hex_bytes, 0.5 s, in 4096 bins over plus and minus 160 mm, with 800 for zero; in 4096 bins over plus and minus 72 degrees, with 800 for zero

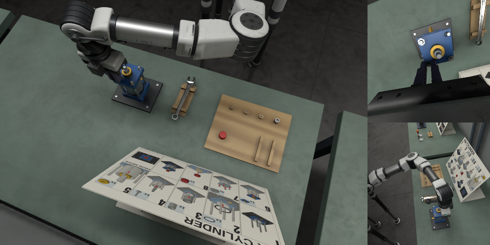R -239 607 360, 0 100 0, 92 0 -40, 12. Base. Camera 747, -5 94 33, 100 5 0

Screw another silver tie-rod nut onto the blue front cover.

804802802800802D27FFE800800800
